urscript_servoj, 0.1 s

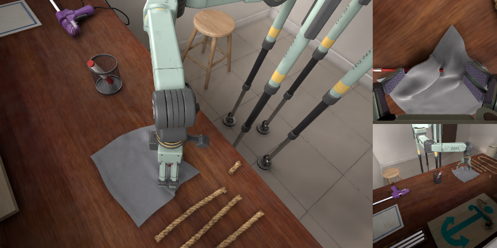R joints -30 92 -92 78 -87 90 -80, 438 559 756, 0 -2 -100, -16 99 -2, 120. Torso joints 580. Camera 409 791 1312, 0 -54 -84, -98 -16 10
servoj([-0.5295, 1.6106, -1.6111, 1.3675, -1.5205, 1.5621, -1.4020])
rq_move(0)
set_torso([0.580])

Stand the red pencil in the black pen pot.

servoj([-0.5242, 1.6083, -1.6136, 1.3742, -1.5220, 1.5600, -1.4016])
